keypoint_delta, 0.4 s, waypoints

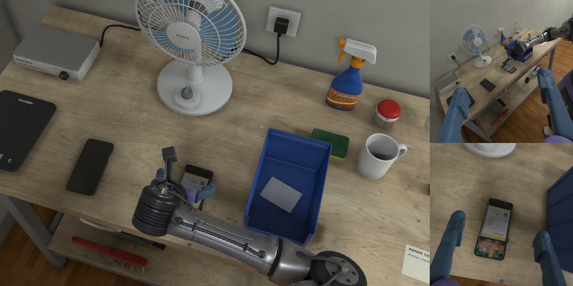R -34 893 474, 20 73 65, 96 0 -30, 100. L -518 522 161, 76 33 56, 60 -4 -80, 100. Camera 1013, 3 84 54, 100 -3 0

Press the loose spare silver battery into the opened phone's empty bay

done
